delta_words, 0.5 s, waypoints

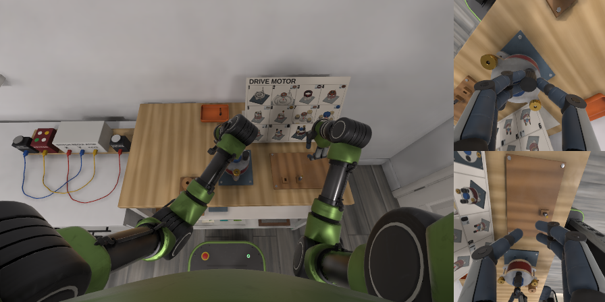R 312 714 380, 0 100 0, 22 0 -98, 20, tips 0 -19 145, 12 18 146, -12 18 147. L -3 761 391, 2 100 -4, -71 4 70, 16, tips 0 18 145, 12 -15 145, -12 -15 145. Base. Head 0 62. Camera 1756, 0 88 47, 100 0 0

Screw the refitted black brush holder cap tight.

R right 1 away 1 close 1t500501500i500500500m500501500 L right 1 down 1 cw 24 close 15t500473487i500524488m500524488 B500500500 E501500
